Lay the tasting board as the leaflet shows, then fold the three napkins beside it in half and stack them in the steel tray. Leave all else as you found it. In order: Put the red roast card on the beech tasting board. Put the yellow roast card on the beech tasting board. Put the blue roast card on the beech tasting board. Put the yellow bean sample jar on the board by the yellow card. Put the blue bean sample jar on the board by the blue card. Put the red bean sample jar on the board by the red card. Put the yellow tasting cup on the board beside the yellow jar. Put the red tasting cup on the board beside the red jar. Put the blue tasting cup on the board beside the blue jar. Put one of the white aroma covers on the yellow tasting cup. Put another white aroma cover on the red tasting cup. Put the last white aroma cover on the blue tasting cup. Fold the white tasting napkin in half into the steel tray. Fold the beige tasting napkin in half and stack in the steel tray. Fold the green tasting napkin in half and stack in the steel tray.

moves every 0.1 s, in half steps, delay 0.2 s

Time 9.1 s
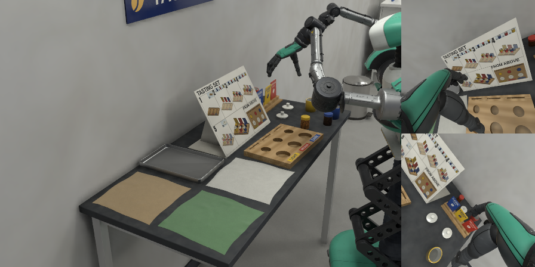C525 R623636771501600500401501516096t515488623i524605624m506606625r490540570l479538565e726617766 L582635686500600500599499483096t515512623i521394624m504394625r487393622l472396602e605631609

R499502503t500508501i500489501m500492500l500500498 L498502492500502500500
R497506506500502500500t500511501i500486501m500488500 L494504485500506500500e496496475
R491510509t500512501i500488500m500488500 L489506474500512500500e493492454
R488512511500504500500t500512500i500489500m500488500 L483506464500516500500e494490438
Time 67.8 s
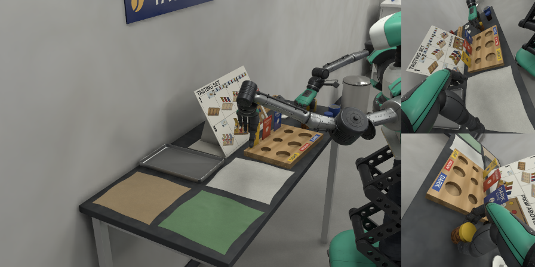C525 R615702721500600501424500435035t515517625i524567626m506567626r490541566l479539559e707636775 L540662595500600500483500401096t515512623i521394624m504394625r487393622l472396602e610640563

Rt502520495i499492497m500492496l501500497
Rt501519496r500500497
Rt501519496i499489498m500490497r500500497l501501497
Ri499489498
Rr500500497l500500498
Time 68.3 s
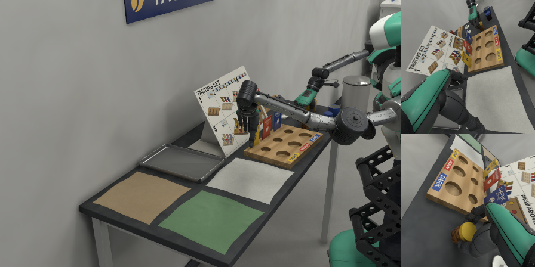C525 R615702721500600501424500435033t515520624i524568625m506567625r490540563l479539557e707636775 L540662595500600500483500401096t515512623i521394624m504394625r487393622l472396602e610640563

Rr500500497l500500498
R499494498
R499488498r500501497l500501498
R499476498
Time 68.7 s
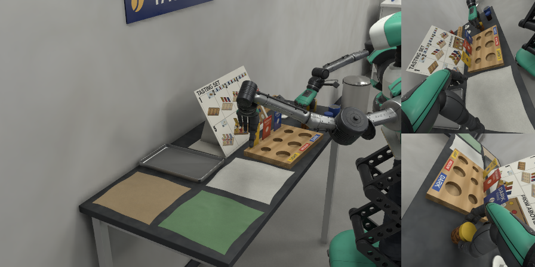C525 R615702721500600501424500435033t515519624i524567626m507567626r490540560l479540554e707636775 L540662595500600500483500401096t515512623i521394624m504394625r487393622l472396602e610640563

R500468500e504502500
R500458500t502520496r500501499l500501499e504502500
R498456496e500502500
R492462481500492500500
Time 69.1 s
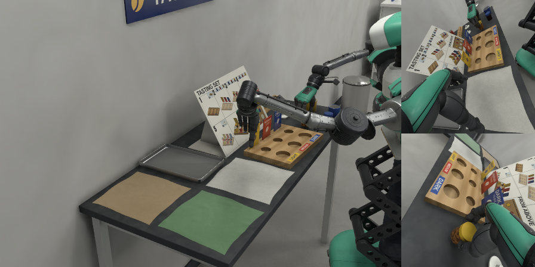C525 R615697721500600501424500435033t515519624i524567626m507567626r490541557l479541552e707636775 L540662595500600500483500401096t515512623i521394624m504394625r487393622l472396602e610640563

R487474464500482500500i498490497r499501499
R481486444500474500500
R477494428500468500500
R474498421500464500500e404498499
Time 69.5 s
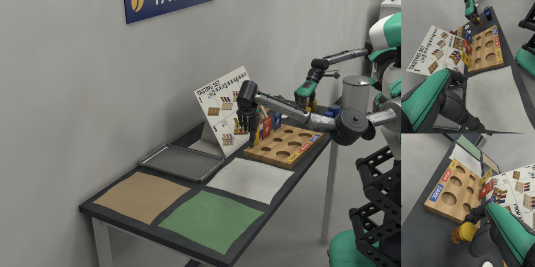C525 R614690717499600501428500431033t515519625i524567626m507567626r490542557l478541551e704637776 L541662595500600500483500401096t515512623i521394624m504394625r487393622l472396602e610640562

R470498419500462500500e401498494
R470496419500462500500e396502483
R471500416499464498500e397506478
R464496420498466501500
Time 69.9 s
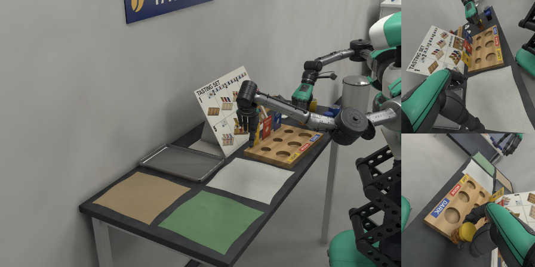C525 R608689702499600501448500415033t515519625i524567626m507567626r490543556l478541551e685637776 L540662595500600500483500401096t515512623i521394624m504394625r487393622l472396602e610640562

R458498422499468503500t503520496
R455498424498470501500
R451500426500470500500
R449498425500470500500
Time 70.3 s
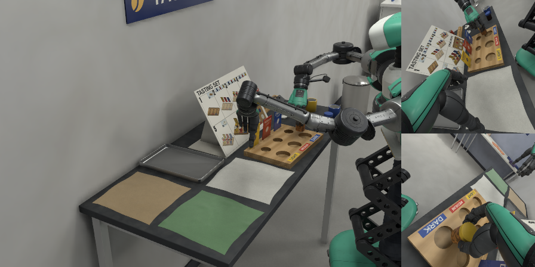C525 R601689685500600501471500404033t515519625i524567626m507567626r490543556l478541551e663638769 L540662595500600500483500401096t515512623i521394624m504394625r487393622l472396602e610640562

R446498425499472503500e417502431
R447500426499472503500e424502425
R445500432499472503500e430506420
R441502445500478500500e443510424
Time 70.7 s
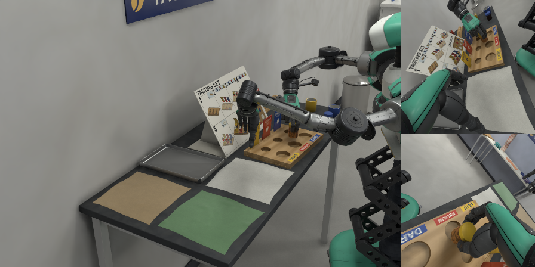C525 R590689669500600500492500400033t516519625i524567626m507567625r490543556l478541551e644640756 L540662595500600500483500401096t515512623i521394624m504394625r487393622l472396602e610640562

R434500461498486501500e452506428
R432502475498492501500
R433504486
R440504494
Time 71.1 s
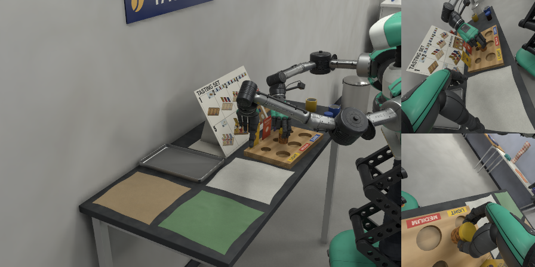C525 R578689657500600500508500400033t516519625i524567626m507567625r490543556l478541551e632641740 L540662595500600500483500401096t515512623i521394624m504394625r487393622l472396602e610640562

R448504501
R463508504
R477512503
R489514501
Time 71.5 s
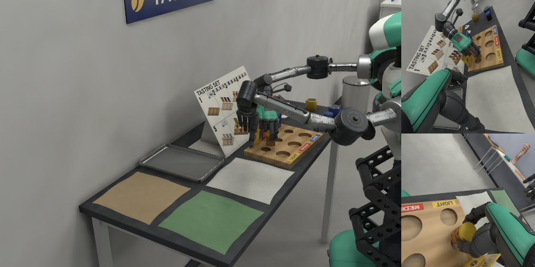C525 R565690655500600499510499401033t516519625i524567626m507567625r490543556l478541551e626643729 L540662595500600500483500401096t515512623i521394624m504394625r487393622l472396602e610640562

R496510500
R500506500
R500500500501500502500
hold
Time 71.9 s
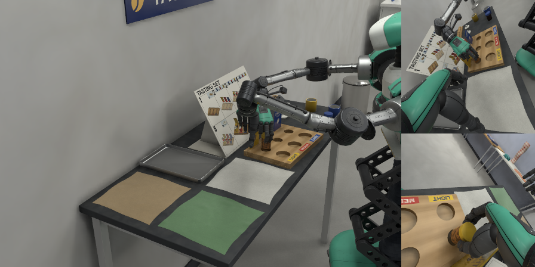C525 R561693656500600500510500400033t516519625i524567626m507567625r490543556l478541551e625644725 L540662595500600500483500401096t515512623i521394624m504394625r487393622l472396602e610640562

hold
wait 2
R503500501
R504502503
R505502504
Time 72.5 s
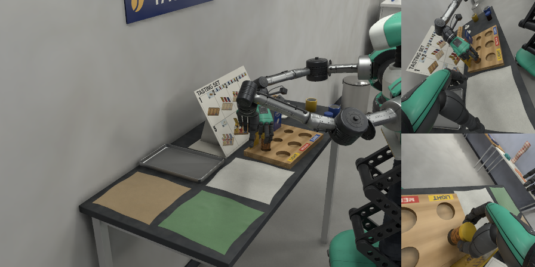C525 R561693656499600500510500400033t516519625i524567626m507567625r490543556l478541551e625644726 L540662595500600500483500401096t515512623i521394624m504394625r487393622l472396602e610640562

R504502503
R502504504
R501508502
R501510502
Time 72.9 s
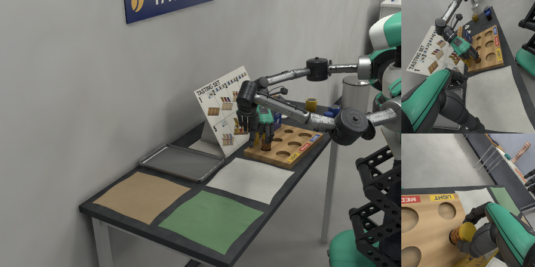C525 R562694656499600500510500400033t516519625i524567626m507567625r490543556l478541551e626644727 L540662595500600500483500401096t515512623i521394624m504394625r487393622l472396602e610640562

R500510500t501520496
R501508502
R501508502
R501508502
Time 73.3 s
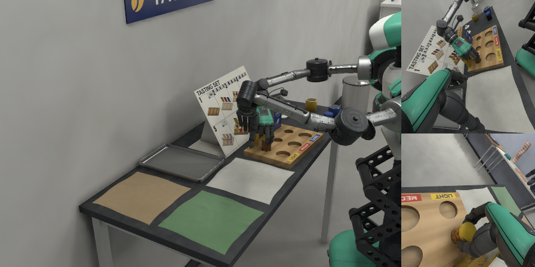C525 R562696656499600500510500400033t516519625i524567626m507567625r490543556l478541551e626645727 L540662595500600500483500401096t515512623i521394624m504394625r487393622l472396602e610640562

R500498500
R500492500
hold
hold
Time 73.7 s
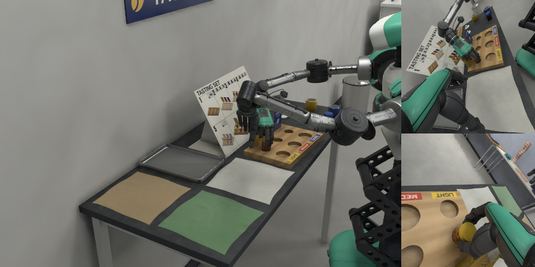C525 R562697656499600500510500400033t515519625i524567626m507567625r490543556l478541551e626646727 L540662595500600500483500401096t515512623i521394624m504394625r487393622l472396602e610640562

hold
hold
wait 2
R501500497
R501502497
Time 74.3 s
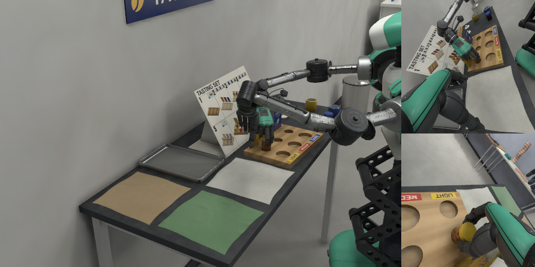C525 R562696656499600500510500400033t515519625i524567626m507567625r490543556l478541551e626646727 L540662595500600500483500401096t515512623i521394624m504394625r487393622l472396602e610640562

R501504497
R502504499
R502504499
R500506500
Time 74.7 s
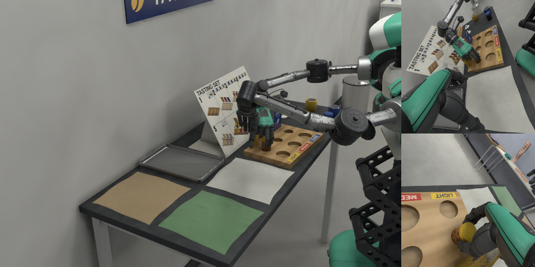C525 R562697656499600500510500400033t515519625i524567626m507567625r490543556l478541551e626646726 L540662595500600500483500401096t515512623i521394624m504394625r487393622l472396602e610640562

R500506500
R502506499
R502506499
R503506501
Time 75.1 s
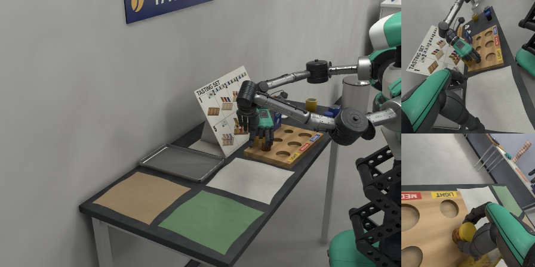C525 R562698656499600500510500400033t515519625i524567626m507567625r490543556l478541551e626647726 L540662595500600500483500401096t515512623i521394624m504394625r487393622l472396602e610640562

R501506502
R501506502
R500504500
hold
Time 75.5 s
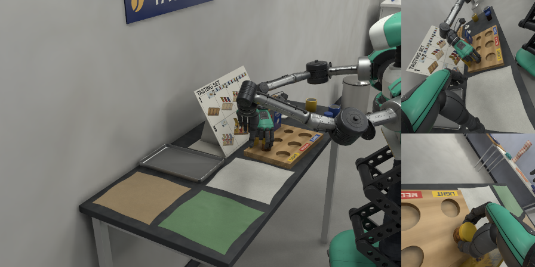C525 R562700656499600500510500400033t515519625i524567626m507567625r490543556l478541551e626647726 L540662595500600500483500401096t515512623i521394624m504394625r487393622l472396602e610640562

R500504500
R500506500
hold
R500500500
hold
R500500500
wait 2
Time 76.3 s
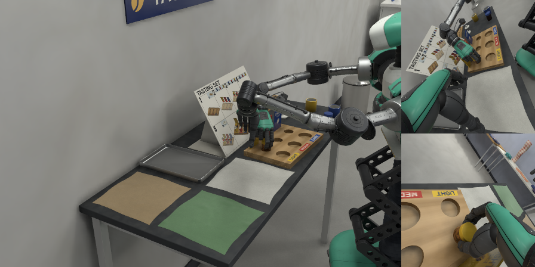C525 R562700656499600500510500400033t515519625i524567625m507567625r490543556l478541551e626648726 L540662595500600500483500401096t515512623i521394624m504394625r487393622l472396602e610640562

hold
Rt501510499i499495499m500495499
Rt499500500i500499500m500499500
Rt500499500i500501500m500501500
Rt500499500i500502500m500502500
Rt500499500i500503500m500503500
Rt500498500i500503500m500503500
